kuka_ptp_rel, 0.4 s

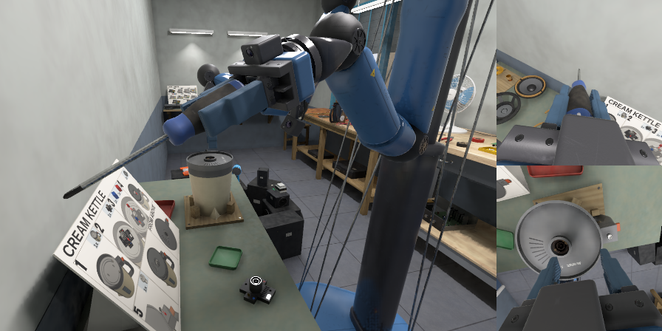R joints -5 15 100 0 -115 -1, 510 -174 261, 0 0 -100, 11 -99 0, 65. L joints 30 -5 135 0 -62 1, 496 456 459, 81 46 -36, 50 -86 1, 33. Torso joints 842. Base. Camera 480 739 507, -10 -93 -35, -99 11 1

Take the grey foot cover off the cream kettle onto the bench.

R: PTP_REL {A1 -3.34, A2 1.42, A3 -1.97, A4 0.02, A5 0.55, A6 1.99}
L: PTP_REL {A1 9.41, A2 -0.06, A3 -0.57, A4 0.74, A5 3.55, A6 -1.20}
L: GRIP(0.3)
